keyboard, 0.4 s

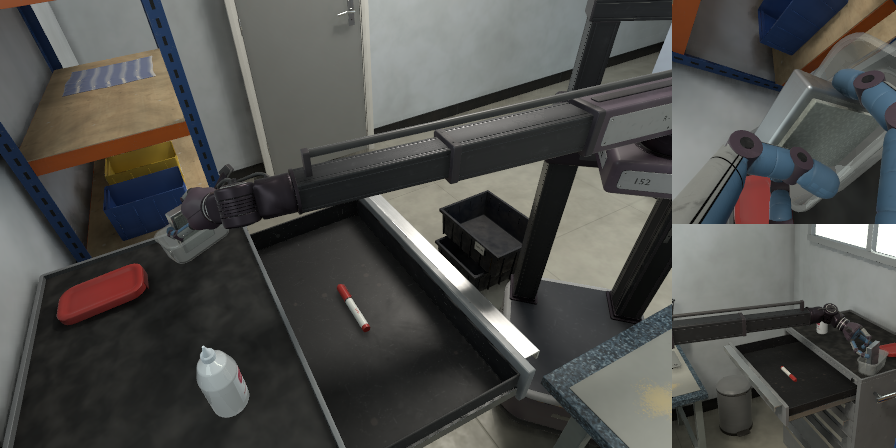R -382 488 698, -70 41 58, 32 91 -27, 73, tips 0 29 102, 48 20 148, -47 22 149. Camera 695, -6 62 78, 100 10 0

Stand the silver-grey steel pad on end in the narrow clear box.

> z29 index 43 15 -2 middle -41 16 -1
